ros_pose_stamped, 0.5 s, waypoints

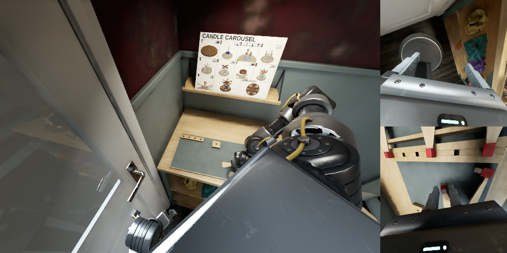R 244 -490 37, 25 -34 -91, -71 57 -41, 23. L 252 -19 60, 13 -22 -97, 7 -97 23, 110. Base. Head -38 47. Camera 113 -50 749, 54 -42 -73, -62 -79 0
right_pose: {position: {x: 0.2443, y: -0.4897, z: 0.0369}, orientation: {x: -0.413, y: 0.885, z: -0.212, w: 0.043}}
right_gripper: {position: 0.0234}
left_pose: {position: {x: 0.2525, y: -0.0187, z: 0.0598}, orientation: {x: 0.991, y: 0.044, z: 0.061, w: 0.114}}
left_gripper: {position: 0.1100}
base: {forward: 0.0000, left: 0.0000, turn_left: 0.000}
head: {pan: -0.664, tilt: 0.814}

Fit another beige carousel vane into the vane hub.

right_pose: {position: {x: 0.2447, y: -0.4896, z: 0.0403}, orientation: {x: -0.410, y: 0.886, z: -0.210, w: 0.043}}
right_gripper: {position: 0.0004}
left_pose: {position: {x: 0.2526, y: -0.0183, z: 0.0597}, orientation: {x: 0.990, y: 0.041, z: 0.066, w: 0.116}}
base: {forward: -0.0001, left: -0.0001, turn_left: 0.000}
